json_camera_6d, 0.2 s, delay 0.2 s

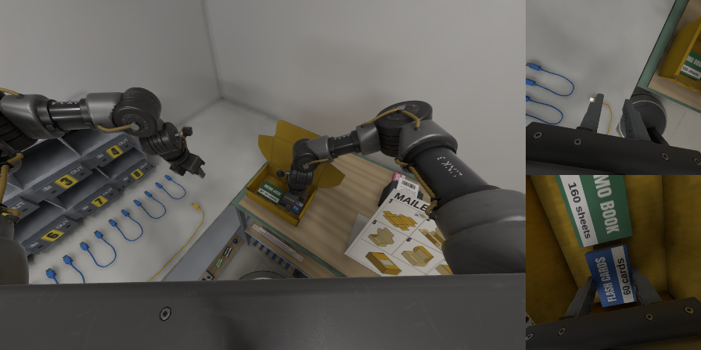R 123 120 745, 0 58 81, 57 -67 48, 54. L -236 -8 631, 9 40 91, 91 33 -23, 32. Base. Head -1 54. Camera 715, 0 -58 -81
{"right": {"position": [0.123, 0.120, 0.745], "rotation": [-0.822, -0.464, 0.330, 0.569, -0.666, 0.482], "gripper": 0.054}, "left": {"position": [-0.236, -0.008, 0.631], "rotation": [0.398, -0.855, 0.332, 0.913, 0.334, -0.233], "gripper": 0.032}, "base": [0.000, 0.000, 0.000], "head": [-0.020, 0.951]}

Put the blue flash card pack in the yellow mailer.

{"right": {"position": [0.124, 0.123, 0.753], "rotation": [-0.822, -0.464, 0.330, 0.569, -0.666, 0.482], "gripper": 0.050}, "left": {"position": [-0.236, -0.008, 0.631], "rotation": [0.398, -0.855, 0.332, 0.913, 0.334, -0.233], "gripper": 0.032}, "base": [0.000, 0.000, 0.000], "head": [-0.019, 0.951]}
